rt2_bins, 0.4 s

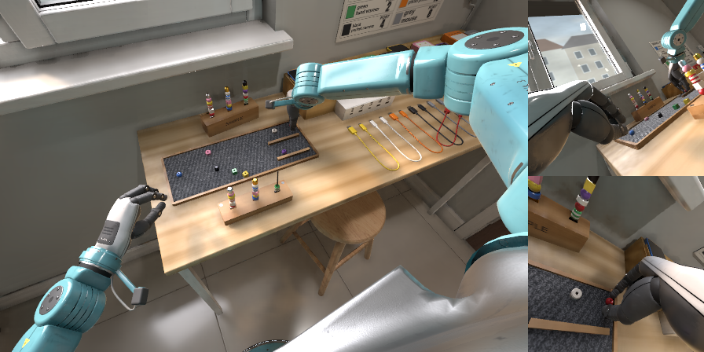R 625 -389 20, 0 0 -100, 87 -49 0, 7, tips 15 30 125, 15 62 125, 6 44 74. L 519 22 55, 50 -64 -59, -54 30 -79, 2, tips 15 -38 124, 21 -55 125, 4 -56 125. Base. Camera 166 -36 523, 52 -29 -80, -49 -87 0

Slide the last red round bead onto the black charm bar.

0 128 128 128 128 128 128 255 128 133 129 129 121 128 128 128 128 128 128 128 128 128 128 249 128 128 128 128 128 128 128 128 128 128 128 128
